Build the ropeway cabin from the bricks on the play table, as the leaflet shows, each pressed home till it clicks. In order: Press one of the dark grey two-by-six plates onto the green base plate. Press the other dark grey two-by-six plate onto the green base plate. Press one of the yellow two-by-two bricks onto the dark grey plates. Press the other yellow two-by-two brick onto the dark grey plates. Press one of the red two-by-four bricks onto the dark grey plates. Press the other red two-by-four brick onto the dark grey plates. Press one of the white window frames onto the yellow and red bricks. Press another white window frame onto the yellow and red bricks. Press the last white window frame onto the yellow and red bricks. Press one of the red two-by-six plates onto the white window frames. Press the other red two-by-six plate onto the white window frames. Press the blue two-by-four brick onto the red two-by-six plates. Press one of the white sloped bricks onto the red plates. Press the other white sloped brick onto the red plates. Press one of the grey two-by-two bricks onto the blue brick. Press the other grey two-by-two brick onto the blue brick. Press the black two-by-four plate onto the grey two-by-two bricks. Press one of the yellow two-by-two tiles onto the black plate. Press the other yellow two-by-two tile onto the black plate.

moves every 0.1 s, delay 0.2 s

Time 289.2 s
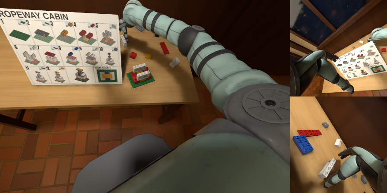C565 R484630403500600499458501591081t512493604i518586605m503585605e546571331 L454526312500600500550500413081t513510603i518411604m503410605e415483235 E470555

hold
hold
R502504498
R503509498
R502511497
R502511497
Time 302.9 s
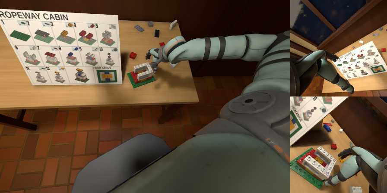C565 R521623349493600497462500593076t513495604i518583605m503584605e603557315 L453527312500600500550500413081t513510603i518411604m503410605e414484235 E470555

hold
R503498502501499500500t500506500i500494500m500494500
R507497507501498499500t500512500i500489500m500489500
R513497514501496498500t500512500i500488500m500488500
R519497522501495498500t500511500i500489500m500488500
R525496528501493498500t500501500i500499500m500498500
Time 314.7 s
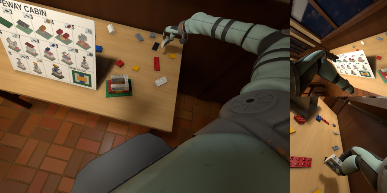C565 R540624389493600507425490565000t512533603i517543605m503544605e601558316 L453526312500600500550500413081t513510603i518411604m503410605e414484235 E470555

R465488466499488499500
R465488466499488500500
R464489466499488500500
R464491466499488499500e489501508
R464494466499488499500
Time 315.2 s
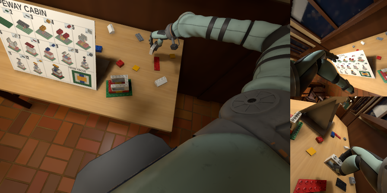C565 R522619371493600504413492548000t512533603i517543605m503544605e601554317 L453526312500600500550500413081t513510603i518411604m503410605e414484235 E470555

R464496465499488500500
R464499464499488500500
R463499465500488500500
R463500465500488500500
R463499466499488500500
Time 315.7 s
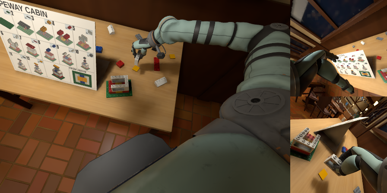C565 R501618353494600502404494527000t512533603i517543605m503544605e594558321 L453527312500600500550500413081t513510603i518411604m503410605e414484235 E470555

R463498468500488500500
R464499468500488500500
R465500468500488500500
R469499470500489500500
R474498475500491499500
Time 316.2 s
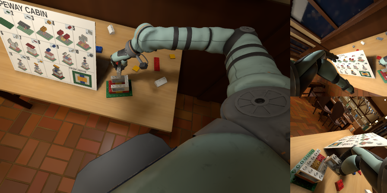C565 R481619335494600500400494504000t512533603i517543605m503544605e581566327 L453527312500600500550500413081t513510603i518411604m503410605e414484235 E470555

R482499482500494500500
R489499488499496500500
R495499494
hold
R500498499
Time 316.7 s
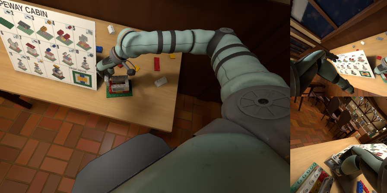C564 R471619325495600499400495491000t513533603i517543605m503544605e569570330 L453527312500600500550500413081t513510603i518411604m503410605e415484235 E470555

hold
hold
hold
R500499499
R500500500
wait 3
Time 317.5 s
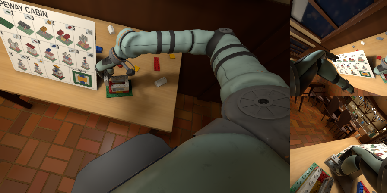C565 R470620325495600499401495491000t513533603i517543605m503544605e568570330 L453527312500600500550500413081t513510603i518411604m503410605e414484235 E470555

R501505499501499500500
R501513499501499499500
R501516499
R501517499501499499500t501509497i500493497
R500515499
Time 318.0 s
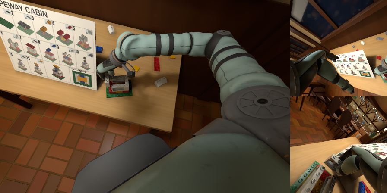C565 R471624326496600500401496490000t513533603i517543605m503544605e568572329 L453527312500600500550500413081t513510603i518411604m503410605e414484235 E470555

R500511499
R500508499
R500505499
R500502499
hold
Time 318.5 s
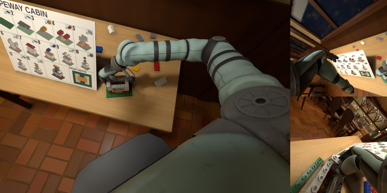C565 R471631326497600500401497489000t512533604i518542605m503544605e567576328 L453527312500600500550500413081t513510603i518411604m503410605e414484235 E470555

hold
hold
R500499499500501500500
R501500499500502500500
R501500499500503500500
R501500499500503501500
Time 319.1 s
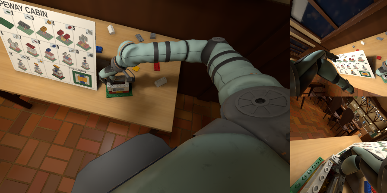C565 R471632326497600500401497490000t512533604i518542605m503544605e567577327 L453527312500600500550500413081t513510603i518411604m503410605e414484235 E470555

hold
hold
hold
R500499499
R501500499
R501500499
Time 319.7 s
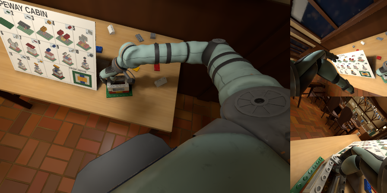C565 R471633326496600500400496493000t512533604i518542605m503544605e568577327 L453527312500600500550500413081t513510603i518411604m503410605e414484235 E470555

R500500499
R500500499
R500501499
R500502499
hold
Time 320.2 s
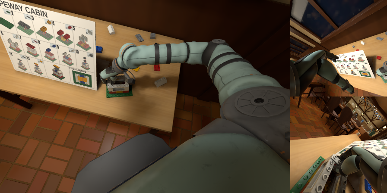C564 R471633326496600500400496493000t512533604i518542605m503544605e568578327 L453527312500600500550500413081t513510603i518411604m503410605e414484236 E470555

R500502499
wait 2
R500503499t503512496i499492497m501495498
R500504499t503513495i499492496
R500504499
R500504498
R500504498
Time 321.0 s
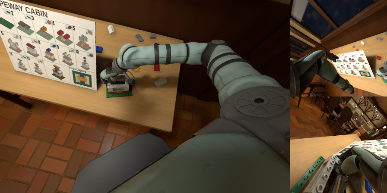C564 R471634326496600500400496493000t513533604i518542605m504543605e568578327 L453527312500600500550500413081t513510603i518411604m503410605e414484236 E470555

R500505498
hold
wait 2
R500502499
R500500499
R500499499
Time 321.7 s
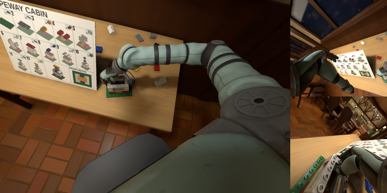C564 R471634326496600500400496493000t513533603i518542604m504543605e568579327 L453527313500600500550500413081t513510603i518411604m503410605e414484236 E470555

hold
hold
R500498498t501506498i499496498m500497498
Rt500499500i500499500m500499500
R500497499i500501500m500501500
Rt500499500i500502500m500502500
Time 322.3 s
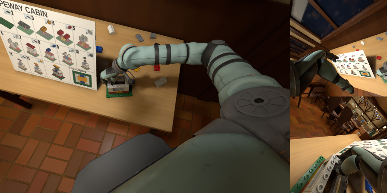C565 R471634326496600500400496493000t513533603i518543604m504543605e568578326 L453527312500600500550500413081t513510603i518411604m503410605e414484235 E470555

Rt500499500i500502500m500503500
Rt500498500i500503500m500503500
Rt500490500i500511500m500511500
Rt500489500i500513500m500512500
Rt500492501i500511501
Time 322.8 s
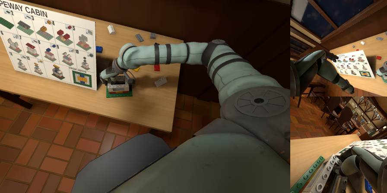C565 R471634326496600500400496493004t513530604i518546605m504547605e568578326 L453527312500600500550500413081t513510603i518411604m503410605e414484235 E470555

hold
R500497499t500498500i500503500m499502500
R500492498t500494500i500507500m499507500
R500485498t500494500
R500478499
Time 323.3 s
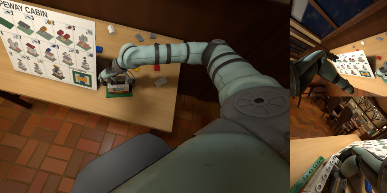C565 R472633326496600500400496493026t513520604i518558605m504558605e568578327 L453527312500600500550500413081t513510603i518411604m503410605e414484235 E470555

R500474499
R503480501
R507490505t500499500
R514494510
R522495514
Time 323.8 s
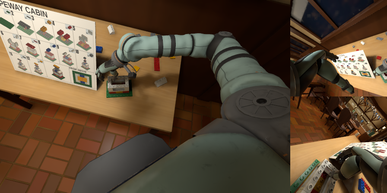C564 R473623327496600500400496493038t513515604i518564605m503565605e570572329 L453527312500600500550500413081t513510603i518411604m503410605e414484236 E470555

R528496519
R533499522499501499500
R535503524499502499500
R536506526500502500500
R537507526
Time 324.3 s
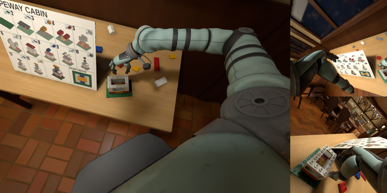C565 R487622337496600499400496494038t513514604i518564605m503565605e581566327 L453527312500600500550500413081t513510603i518411604m503410605e414484235 E470555

R536507525500501499500
R535508524500502499500
R536509525
R536508525501502500500
R536508525
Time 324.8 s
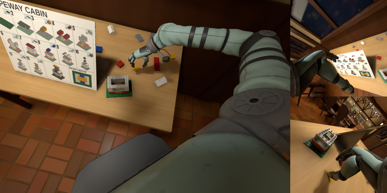C565 R507627351496600499400496497038t513514604i518564605m503565605e592563321 L453527312500600500550500413081t513510603i518411604m503410605e414484235 E470555

R535510524500501499500
R534513522500501499500
R529514519
R522513515
R514510510
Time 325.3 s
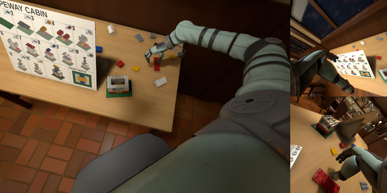C565 R526634365496600499400496499038t513514604i518564605m503565605e597566317 L453527312500600500550500413081t513510603i518411604m503410605e414484235 E470555

R507506505
R503502502
hold
hold
hold
